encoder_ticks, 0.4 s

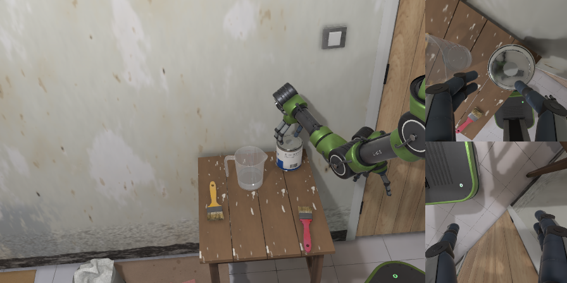R joints 0 -1 75 0 -114 0, 362 -221 630, 0 0 -100, 100 0 0, 126, tips 0 -75 146, 12 74 147, -12 74 147. L joints -19 34 70 32 -96 94, 651 -11 891, 17 10 -98, -28 -95 -15, 63, tips 0 41 145, 12 -39 147, -12 -39 147. Torso joints 618. Camera -145 1138 2058, 56 -52 -64, -73 -68 -9
2048,2041,2896,2048,753,2048,126,0,-75,146,12,74,147,-12,74,147,1835,2439,2847,2407,961,3123,63,0,41,145,12,-39,147,-12,-39,147,618

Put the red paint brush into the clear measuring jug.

2048,2042,2894,2048,753,2048,126,0,-75,146,12,74,147,-12,74,147,1826,2344,3011,2272,819,2822,63,0,41,145,12,-39,146,-12,-39,147,618
